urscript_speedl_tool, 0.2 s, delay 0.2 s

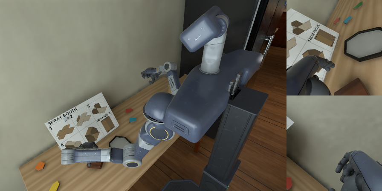R -15 624 1033, -30 93 22, -75 -38 55, 21, tips 17 21 106, 17 72 107, 6 44 74, -10 40 66, -22 39 59. L -365 855 575, 2 100 9, -12 9 -99, 96, tips 15 11 123, 23 -104 125, 6 -104 125, -10 -40 66, -22 -39 59. Base. Camera 946, -4 59 81, 100 7 0

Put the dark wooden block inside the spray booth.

speedl(in_tool([0.000, 0.000, 0.000, 0.00, 0.00, 0.00]), a=5) # right
rq_move(198) # right
set_thumb([0.000, 0.000, 0.000]) # right
set_index([0.000, 0.000, 0.000]) # right
set_middle([0.000, 0.000, 0.000]) # right
set_ring([0.000, 0.000, 0.000]) # right
set_little([0.000, 0.000, 0.000]) # right
speedl(in_tool([-0.005, 0.014, 0.119, 0.00, 0.00, 0.00]), a=5) # left
rq_move(52) # left
set_thumb([-0.001, -0.040, 0.010]) # left
set_index([-0.001, 0.011, 0.005]) # left
set_middle([0.000, 0.015, 0.002]) # left
set_ring([0.000, 0.000, -0.008]) # left
set_little([0.001, -0.002, -0.005]) # left
set_base([0.000, 0.000, 0.00])
